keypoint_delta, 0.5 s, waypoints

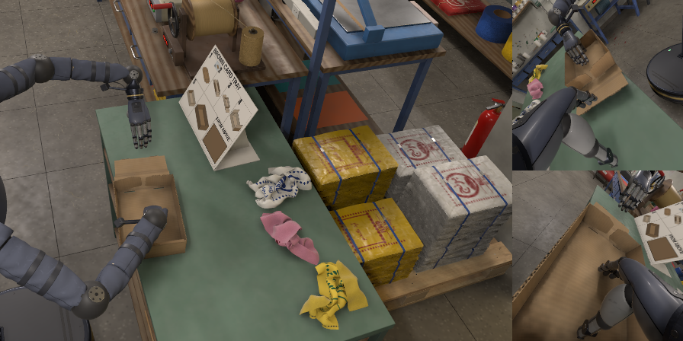R -193 1415 1063, 0 100 4, -15 -4 99, 96, tips 15 -13 122, 21 106 124, 4 106 126, -13 107 122, -28 105 102. L -301 1353 1448, 1 100 -3, -30 3 95, 96, tips 15 12 123, 21 -106 124, 4 -107 125, -13 -107 122, -28 -105 102. Base. Camera 2270, 8 72 69, 99 -11 0

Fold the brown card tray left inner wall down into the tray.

R501518501497499494497504495t500506501i500500500m498505500r500500500l500500500 L503557491501494507492505514t500500501i500500500m500500501r500500500l500500500 B500500500
